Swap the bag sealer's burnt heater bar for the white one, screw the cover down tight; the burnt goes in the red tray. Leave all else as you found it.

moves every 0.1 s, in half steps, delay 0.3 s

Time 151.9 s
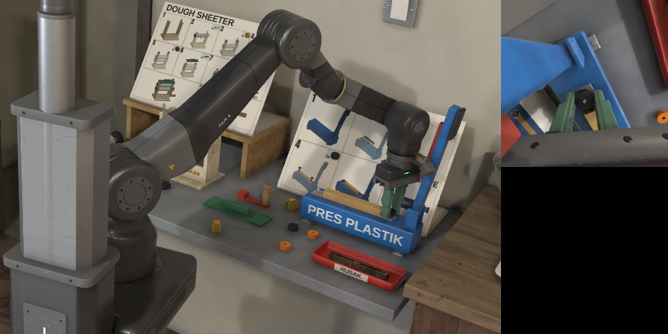C526 R604712639500600500411500454024e529606612

R498498499500458500500
R498498499500418500500
R498498499500402500500
R498496499500400500500
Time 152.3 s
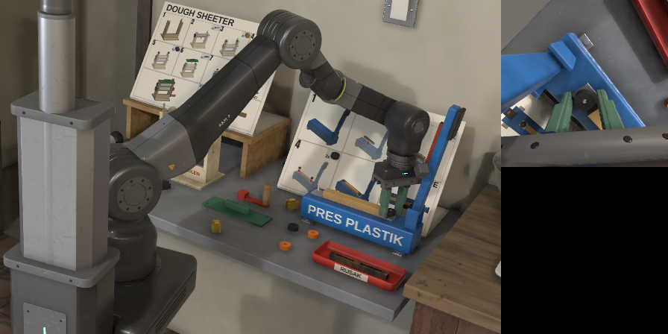C526 R604712639500600500410500457032e529606612

R498496499500398500500
R498498501500404500481
R498498501500438500500
R498498499500476500500
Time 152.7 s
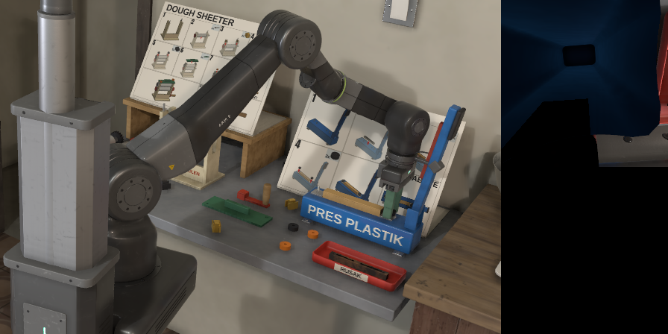C526 R604712639500600500457500410032e529606612

R498498499502494499500
R498498499502506499500
R498498499500544500500
R498498499500582500500
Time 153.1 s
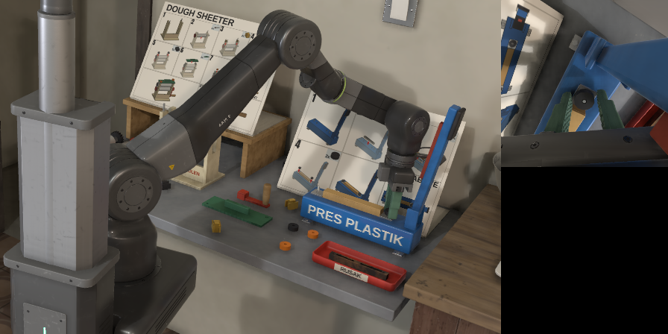C526 R604712639500600500504500400025e529606612

R498498499500598500500
R498498499500600500500
R499498498500602500500
R499498498500596500515
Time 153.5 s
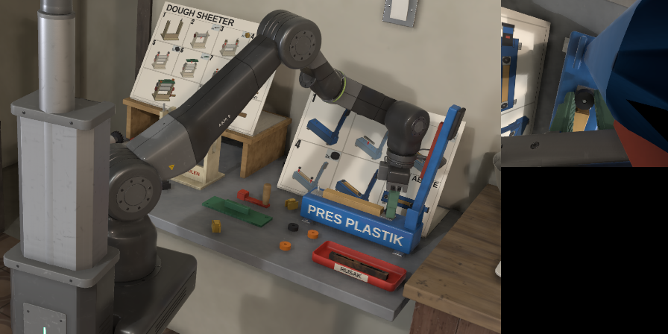C526 R604712639500600500463500407024e529606613

R499498498500562500508
R499498498500524500500
R498500499500506500500
R496498499499494498500
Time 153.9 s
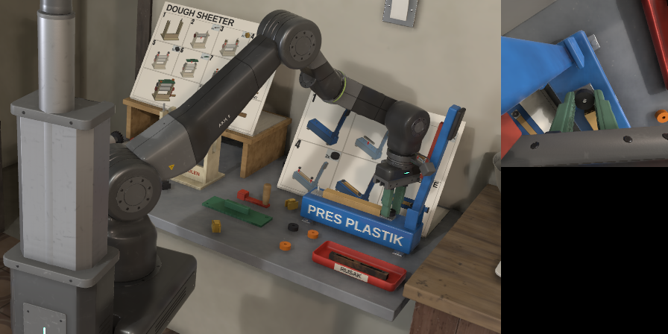C526 R604712639500600500411500454024e529606612

R498498499499456498500
R498496501500418500500
R498498501500402500500
R496498499500400500500
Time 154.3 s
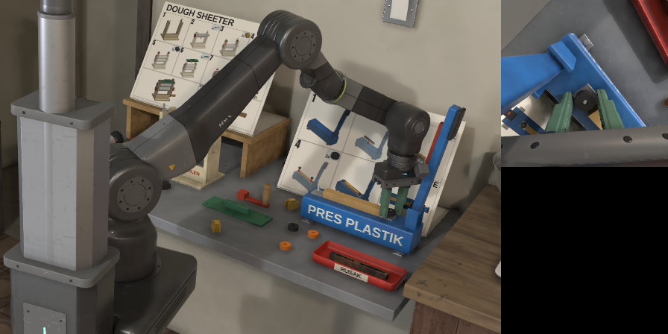C526 R604713639500600500410500457032e529606612

R496498499500398500500
R498498499500404500481
R498498499500438500500
R497498497500476500500
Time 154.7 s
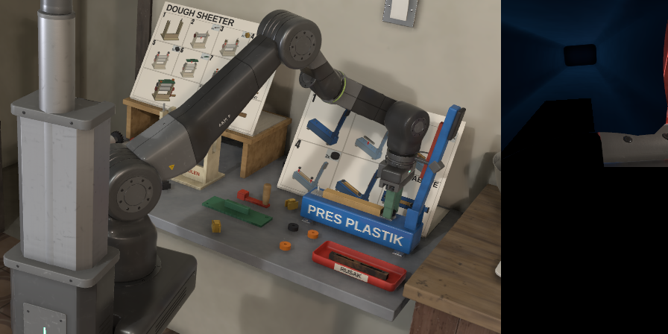C526 R604712639500600500466500406032e529606612

R497498497500494500500
R497498497500506500500
R497498497500544500500
R497498497500582500500
